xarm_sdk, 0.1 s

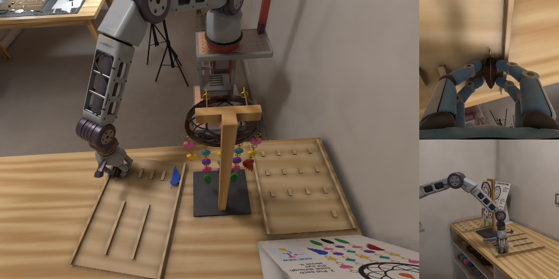R 773 -451 832, -2 -13 -99, -19 -97 14, 24, tips 19 -20 147, 18 20 147, -18 20 147, -18 -20 147. Base. Camera 1146 -105 1551, -56 1 -83, 6 100 -2
arm.set_servo_cartesian([773.3, -451.0, 832.1, 172.2, -0.3, -11.3])
arm.set_gripper_position(164)
arm.move_thumb(18.5, -20.1, 147.0)
arm.move_index(18.4, 20.2, 146.6)
arm.move_middle(-18.4, 20.1, 146.6)
arm.move_ring(-18.4, -19.6, 146.9)
base.move(0.0, 0.0, 0.0)

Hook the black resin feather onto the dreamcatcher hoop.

arm.set_servo_cartesian([774.2, -449.0, 832.1, 172.2, -0.3, -11.4])
arm.set_gripper_position(165)
arm.move_thumb(18.5, -19.6, 146.8)
arm.move_index(18.4, 20.4, 146.3)
arm.move_middle(-18.4, 19.5, 147.0)
arm.move_ring(-18.4, -19.4, 147.1)
base.move(-0.2, 0.0, 0.0)
